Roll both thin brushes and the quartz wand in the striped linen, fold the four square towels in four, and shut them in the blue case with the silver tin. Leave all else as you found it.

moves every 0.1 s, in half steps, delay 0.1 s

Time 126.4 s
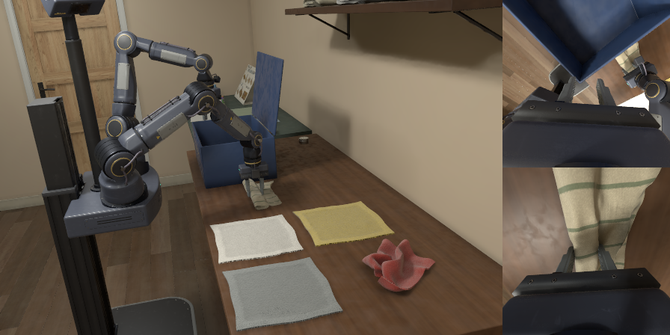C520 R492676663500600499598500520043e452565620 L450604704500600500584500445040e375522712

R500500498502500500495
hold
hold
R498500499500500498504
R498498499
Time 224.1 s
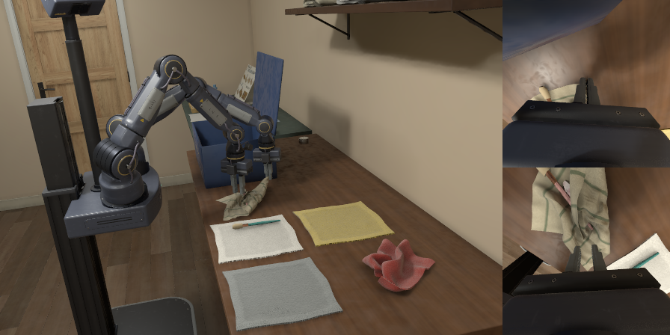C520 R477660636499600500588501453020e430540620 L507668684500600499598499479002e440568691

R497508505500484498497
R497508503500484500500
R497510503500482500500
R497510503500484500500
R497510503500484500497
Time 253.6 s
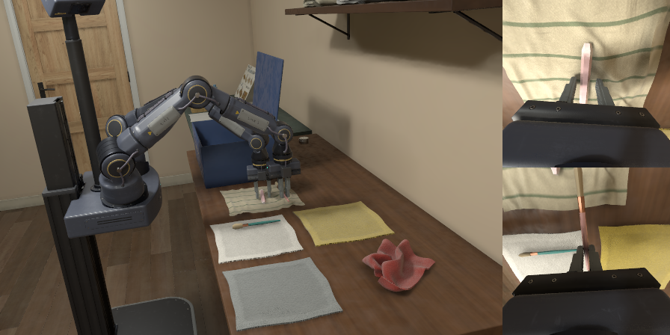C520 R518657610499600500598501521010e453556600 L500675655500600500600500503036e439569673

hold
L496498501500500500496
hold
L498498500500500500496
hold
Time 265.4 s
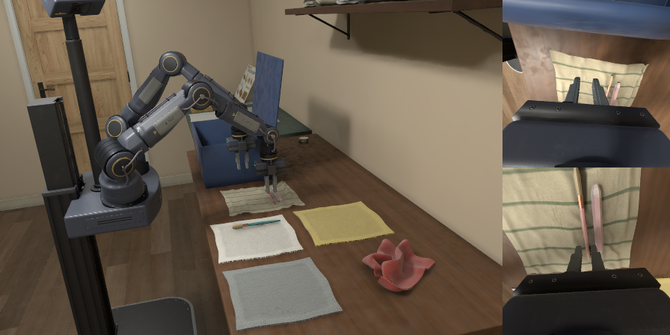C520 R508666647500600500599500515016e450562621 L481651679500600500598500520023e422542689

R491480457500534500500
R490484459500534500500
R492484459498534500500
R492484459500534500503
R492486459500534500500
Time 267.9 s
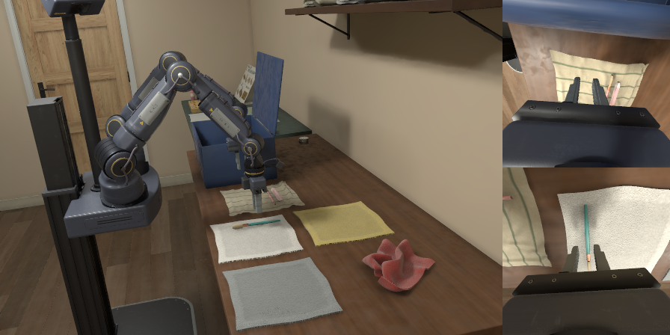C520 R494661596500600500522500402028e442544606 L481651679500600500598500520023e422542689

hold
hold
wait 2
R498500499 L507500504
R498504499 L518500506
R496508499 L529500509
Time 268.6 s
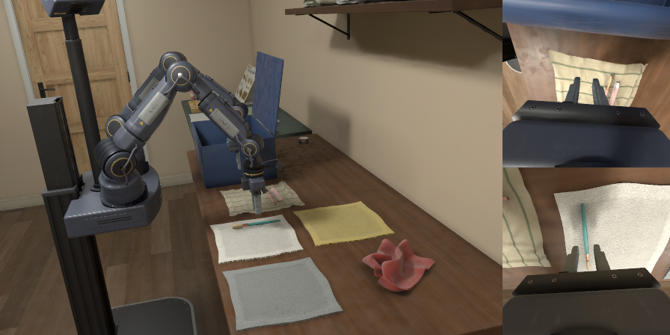C520 R493662595500600500521500402028e442544606 L482652679500600500598500520023e422542689

R494510500 L540498512
R494512500500502498500 L553498515
R494516500e507512511 L564500517501500498500
R496518501e509514510 L567504518
R496518501 L567506518
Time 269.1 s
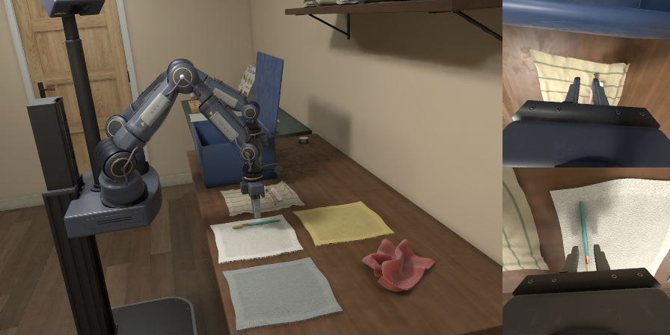C520 R493666595500600500520500402028e443546606 L496652682500600500598500520023e429550690

R496518499 L567510518
R496518499 L566512516
R496518499 L566514516
R496516499 L566516516
R498514499 L557514512
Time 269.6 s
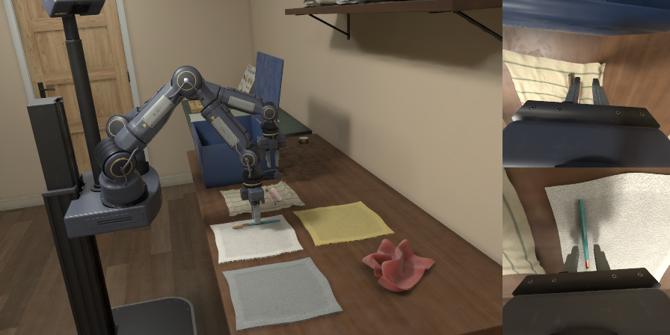C520 R492671595500600500520500402028e446549606 L514655687500600500598500520023e439566690

R498512500 L548512510
R498508500 L535508508
R498506500 L522506505
L509502504
hold
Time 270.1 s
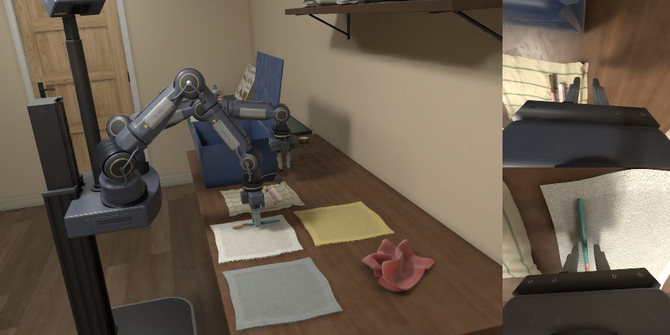C520 R492674595500600500520500402028e447551606 L524658689500600500598500520023e446588689

hold
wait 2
R498500500
R498502500
R498504500
R498504500
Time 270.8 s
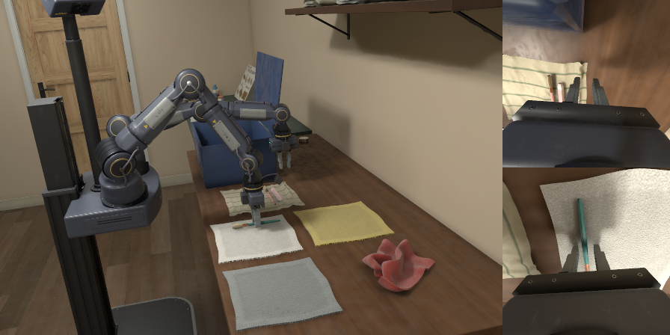C520 R492674595500600500520500402028e448551606 L525658689501600500598499520023e446589689

R498504500
R498504500
R498504500
hold
R498498500
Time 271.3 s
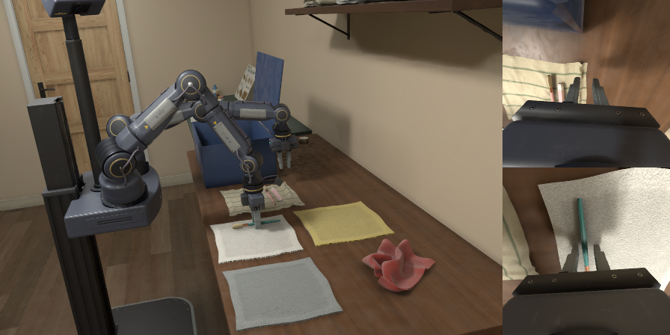C520 R492675595500600500520500402028e448552606 L525658689501600500598499520023e446589689

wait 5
R498498500
R498496500500500500496
hold
hold
R498498500500500500496
hold
R498498500500500500496
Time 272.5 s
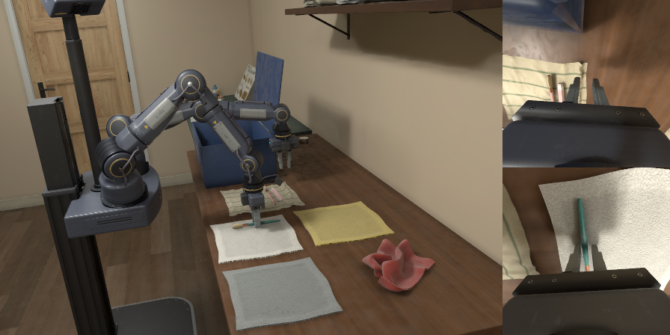C520 R492675595500600500520500402020e448552606 L525658689501600500598499520023e446589689

hold
R498498499500500498496
hold
R498498500500500500497
hold
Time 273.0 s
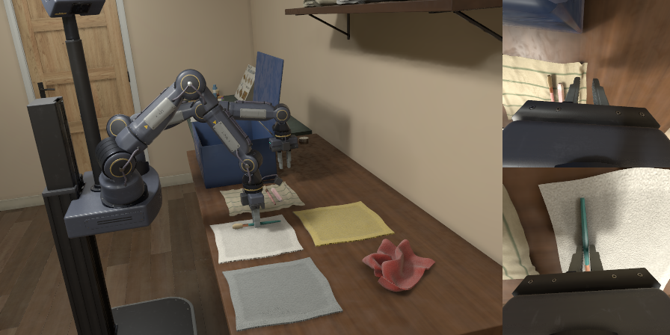C520 R492675595501600500520500402012e448552606 L525658689501600500598499520023e446589689

R498500500500500500497
hold
hold
hold
R498498500
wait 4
R498492500
R499484502
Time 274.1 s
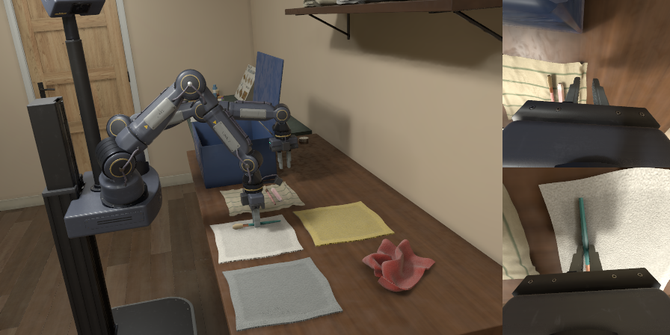C520 R492675595500600500520500402010e448552606 L525658689501600500598499520023e446589689

R501472506
R502466508
R502464508500498500500
R501466506
R501470504
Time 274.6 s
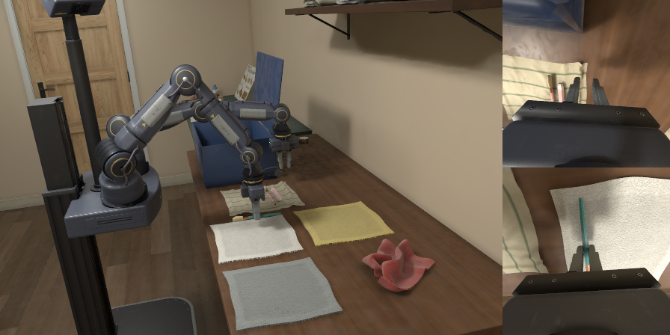C520 R493668596500600500521500402010e445548607 L525658689501600500598499520023e446589689

R499478504
R499488502
hold
hold
hold
R500498506500496500500
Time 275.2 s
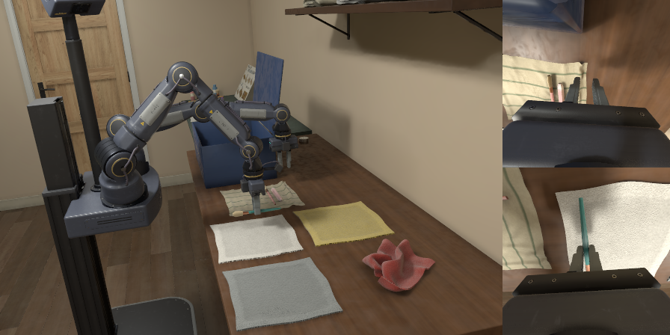C520 R493664597500600500521500402010e443545607 L525658689501600500598499520023e446589689

R499498513500490500500
R501498518500484500500
R502496522500480500500
R502496531500474500500
R503496534500472500500
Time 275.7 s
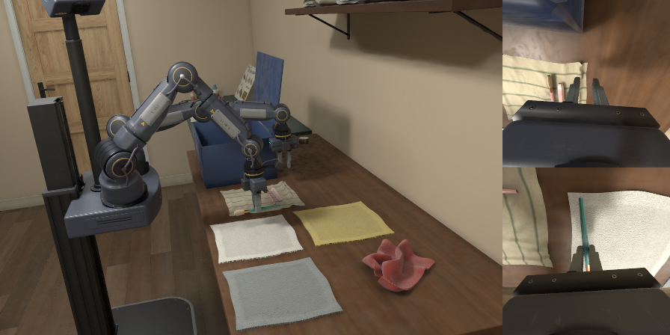C520 R494664601500600500533500406010e442545608 L525658689501600500598499520023e446589689

R503496536500470500500
R504496538500468500500
R504496538500468500500
R502496539500468500500
R504494538500468500500
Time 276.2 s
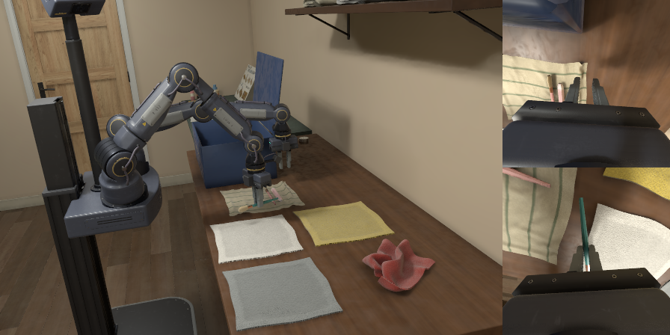C520 R495663611500600500558500419010e442546610 L525658689501600500598499520023e446589689

R503494536500468500500
R503496536500468500500e502508516
R504496538500468500500
R503496536500470500500
R504496538500468500500
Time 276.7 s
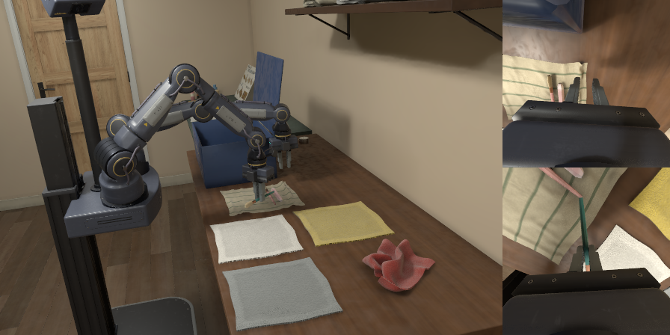C520 R497662621500600500579500439010e442547613 L525658689501600500598499520023e446589689

R504496538500468500500
R504496538500468500500
R502500541500468500500
R503504543500468500500
R501506543500468500500
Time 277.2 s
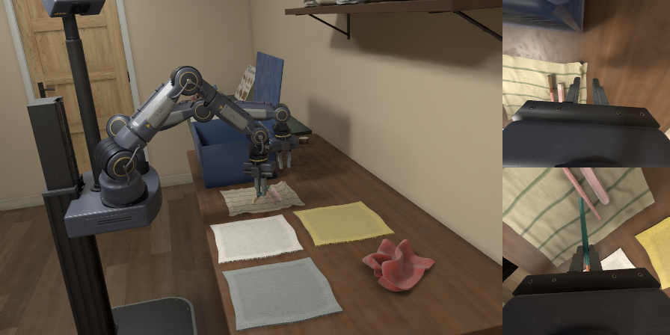C520 R498662631499600499594500465010e443549615 L525658689501600500598499520023e446589689

R501506545501468498500
R502508547501468498500
R503506545500470500500
R503508543500468500500
R501508545500468500500
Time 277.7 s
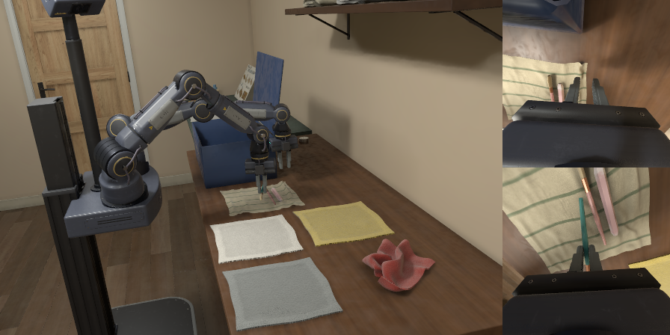C520 R499664643500600499600500493010e445553619 L525658689501600500598499520023e446589689

R501508545500468500500
R501512545502470500500
R503528534502476500500
R503542522500484500500
R502542510
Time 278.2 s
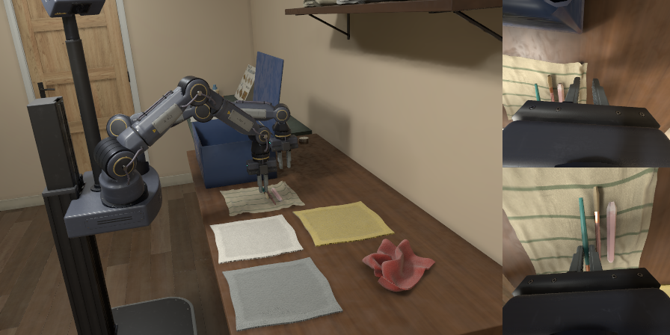C520 R500670653500600500598500519010e447559623 L525658689501600500598499520023e446589689

R501530504e508526515
R500516500
R498504500501500498500
hold
hold
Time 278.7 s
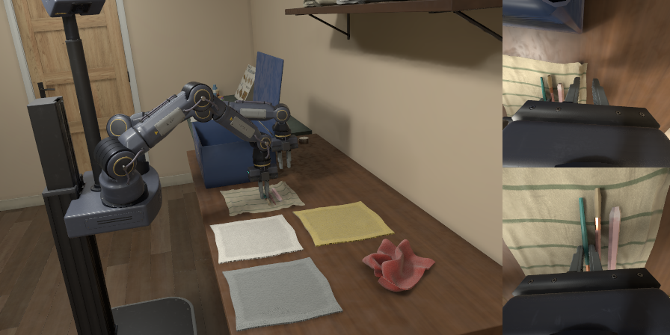C520 R501675654500600500598500520010e449564626 L525658689501600500598499520023e446589689

R500498500
R502498500
R504498501
R506498500
R506498500
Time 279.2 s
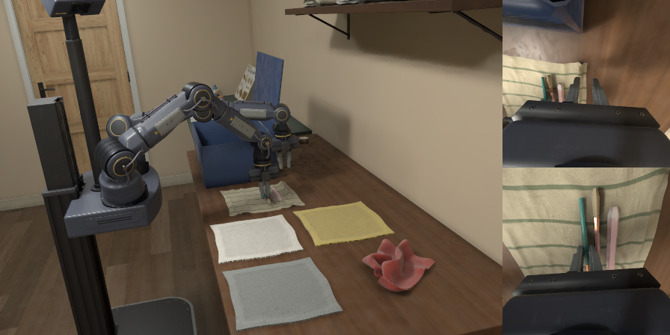C520 R502675655500600500598500520010e449565626 L525658689501600500598499520023e446589689

R506500500
R507498502
R507498502
R504498501
R502498500
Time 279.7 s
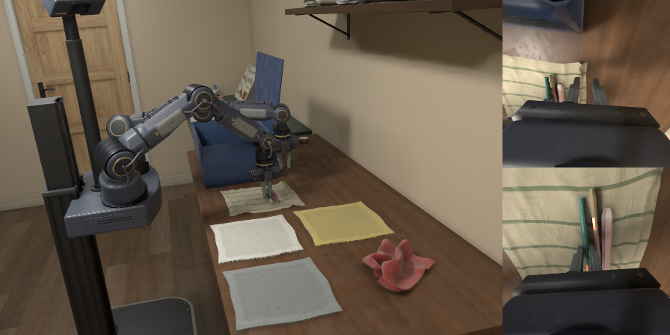C520 R504675655500600500598500520010e450566626 L525658689501600500598499520023e446589689

hold
hold
hold
R500498498500500500505
hold
hold
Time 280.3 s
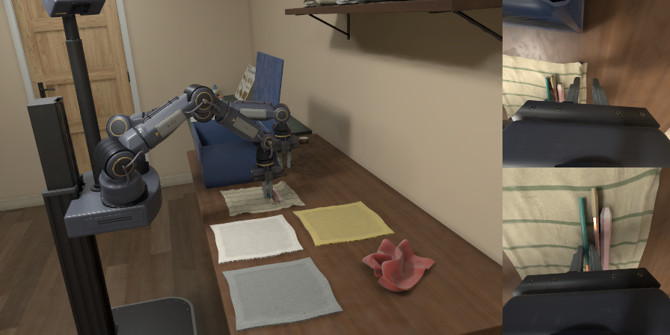C520 R504675655500600500598500520010e450567626 L525658689501600500598499520023e446589689

R498500500
hold
hold
hold
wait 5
R498488499
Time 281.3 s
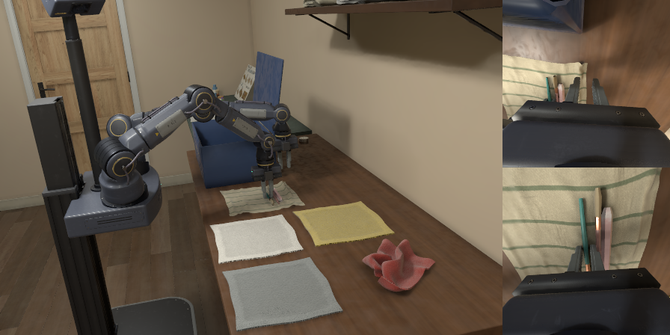C520 R504675655500600500598500520015e450567626 L525658689501600500598499520023e446589689

R498474499
R499460496
R501452489500500500505
R513452470
R525458452
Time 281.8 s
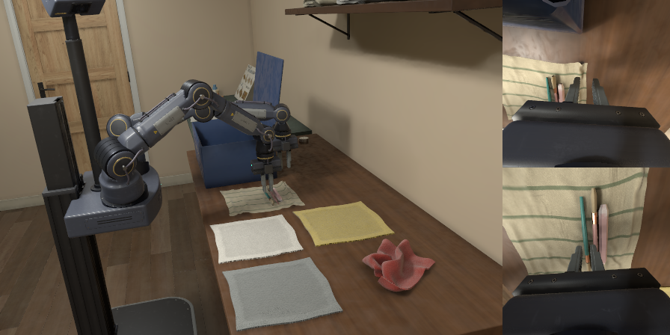C520 R505667654500600500598500520015e449562624 L525658689501600500598499520023e446589689

R534468438
R538476437
R542484440
R551488450
R562500468
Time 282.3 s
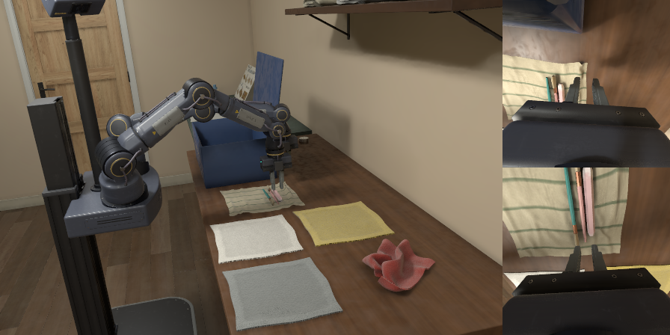C520 R515660638500600500598500520020e452560614 L525658689501600500598499520023e446589689

R567510489500500500505
R562516501
R552514503
R538510503
R527506501500500500497
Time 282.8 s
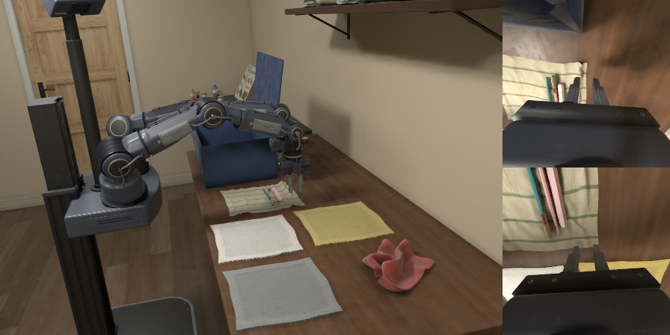C520 R531663636500600500598500520025e460577613 L525658689501600500598499520023e446589689

hold
R502500500
R498498500500500498507
hold
hold
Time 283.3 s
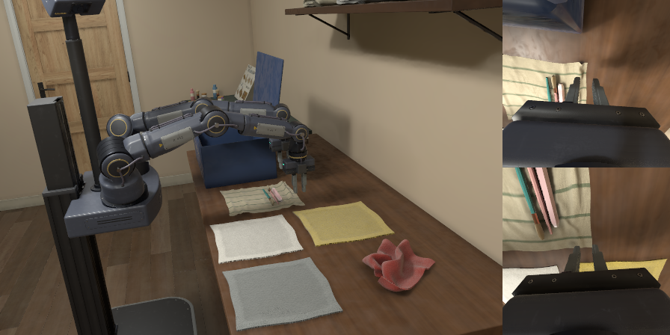C520 R534664636500600500598500520022e462584613 L525658689501600500598499520023e446589689

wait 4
R496502501 L493504498
R496508501 L490512494
R494514501 L489522488
R494518501 L488530486
R494526501 L488540485
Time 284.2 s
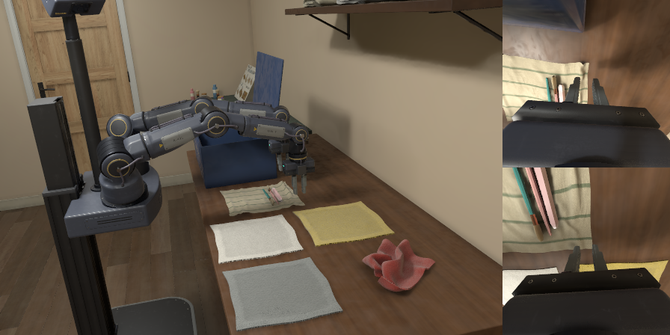C520 R534666636500600500598500520022e462585613 L524661688500600500598499520023e446588689

R496530501 L489546488
R496528501 L490546492
R496522501 L493538498498498500500
R496514499 L496526499
R498510499 L498520499500500500500
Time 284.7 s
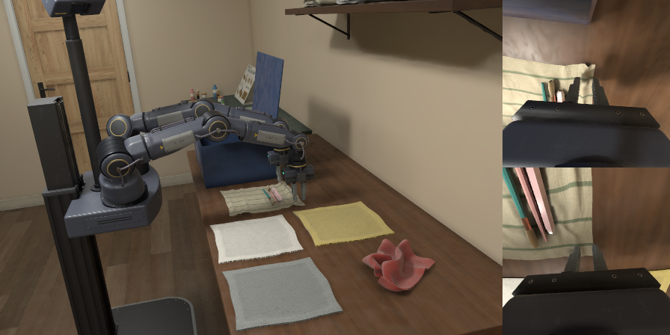C520 R533673637500600500598500520022e462589614 L522672685500600500598500520023e446590688

R498506499
L496502501
hold
hold
hold
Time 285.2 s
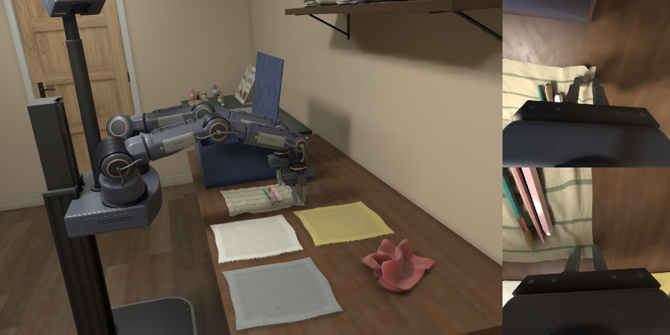C520 R534675636500600500598500520022e463590614 L522675685500600500598500520023e447593688

R496500499 L496500499
R496504499 L496504499
R498504500 L496504501
R498504500 L496504501
R496504499 L496504501
R496504499 L496504499500500500497
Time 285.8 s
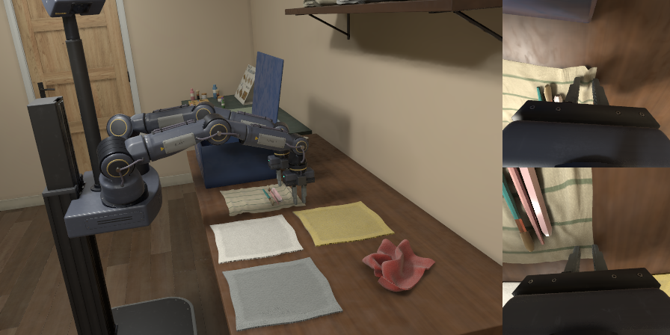C520 R534676637500600500598500520022e463591614 L522676685500600500598500520023e447593688

R496506499500498500497 L496504501500500500496
R496506499500498500496 L498506500500500500505
hold
L496506499
hold
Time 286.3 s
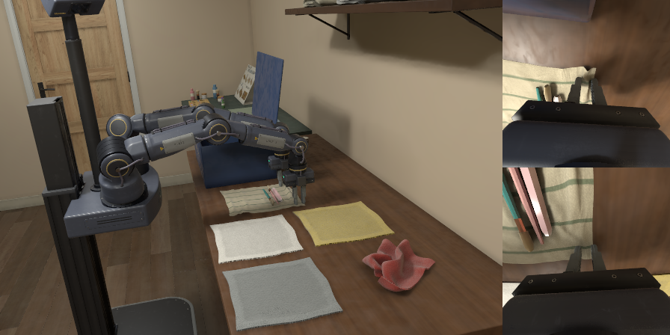C520 R534676637500600500598500521018e463591614 L522676685500600500598500520018e447595688

R496506499500500500496 L494506500500500500496
hold
R496506499500500502496 L496506499500500500496
L496504501
R498504499500500500497 L496504501500500502497
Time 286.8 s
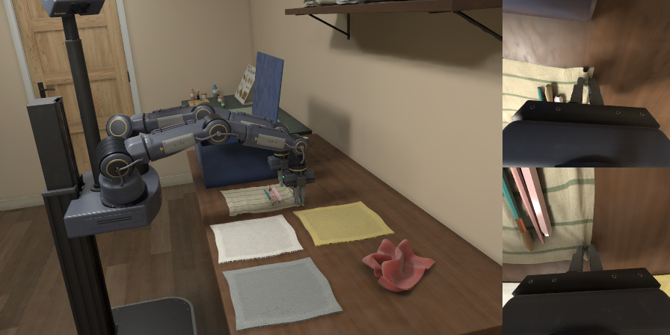C520 R534676637500600500598500521011e463591614 L522676685501600500598499520011e447594688

hold
R496504499500500500497 L496506499500500500497
hold
R496504499500500500497 L496504499
hold
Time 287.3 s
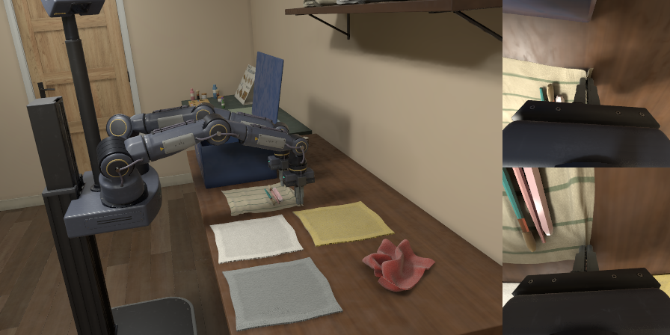C520 R534676637500600500598500521001e463591614 L522676685500600500598500520002e447595688

L496504499500500500497
hold
hold
R496506499 L496506499
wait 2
R496502499 L494502500
R493498498 L492498500
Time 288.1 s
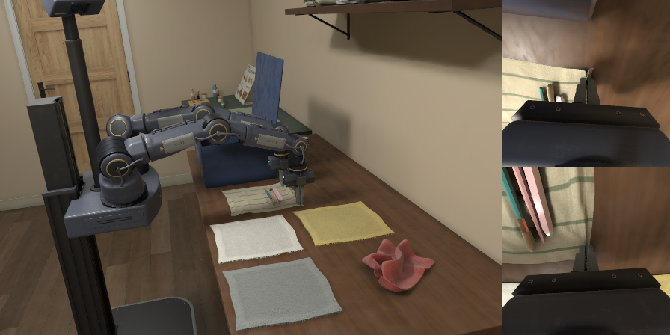C520 R534676637500600500598500521001e463591614 L522676685501600500598499520002e447594688

R491490496 L489490499
R487484497498500500500 L487484497
R487480497 L487480497
R487480497 L487480499
R487482497 L487482499499500502500
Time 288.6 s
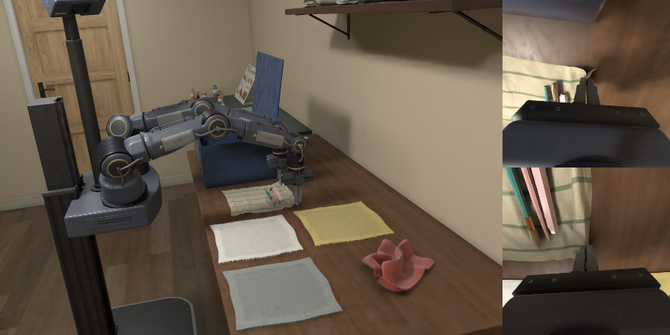C520 R532674636500600500598500521001e462586614 L520674685500600500598500520002e446588688

R487482497 L487482499
R489486497 L487486499
R491490496 L489488499
R493494498
hold
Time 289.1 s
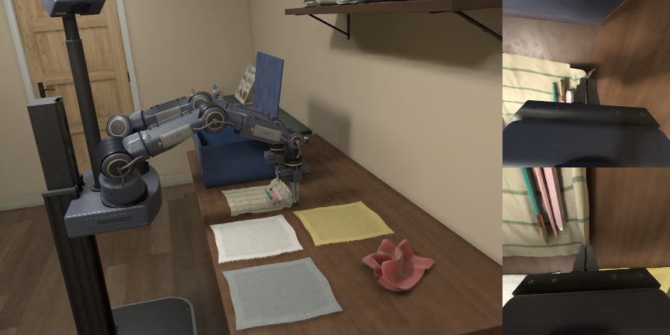C520 R529670635500600500598500521001e461580613 L518670684499600499598501520002e445583688

hold
hold
R494496500 L494494500
R487492497 L489490499
R483486496 L483486498501500498500
R478482495 L479484497
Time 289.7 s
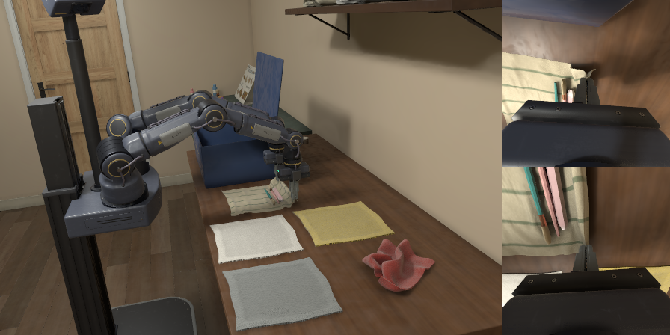C520 R528670635500600500598500521001e460578613 L517669684499600499598501520002e444581688

R476482494501502498500 L477482498501500498500
R474484494 L474484496501500496500
R476490494501500496500 L476490496502500493500
R478494493502500491500 L479494497502500491500
R480498495501500489500 L481498497502500491500
